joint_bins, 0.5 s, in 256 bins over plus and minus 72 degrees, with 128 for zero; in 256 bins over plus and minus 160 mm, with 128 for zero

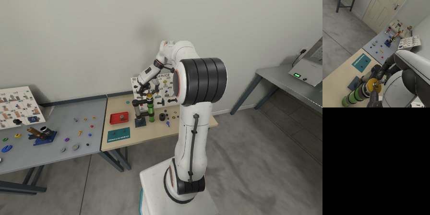R joints 16 14 92 4 103 -142, 554 -12 1045, 1 0 -100, 4 100 0, 19, tips 24 38 155, 24 94 156, 9 63 94, -14 59 84, -31 58 76. Torso joints 455. Base. Head -23 48. Camera 14 125 1521, 62 -26 -74, -39 -92 0

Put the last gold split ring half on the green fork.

128 128 128 128 128 128 51 127 124 128 127 132 128 128 128 136 128 127 131 128 126 133 128 128 128 128 128 128
